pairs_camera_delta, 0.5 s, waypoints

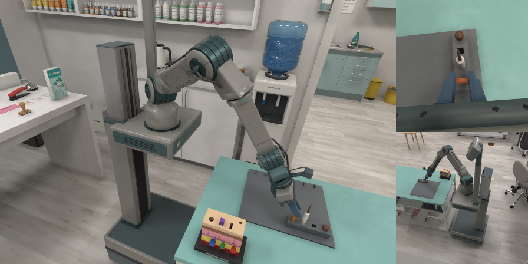R 336 265 742, 49 83 27, -34 46 -82, 20. Base. Camera 666, 5 -86 -50

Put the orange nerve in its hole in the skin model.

position x=-2 y=-26 z=-17 grip=-9 | base forward=+0 left=+0 turn_left=+0.0
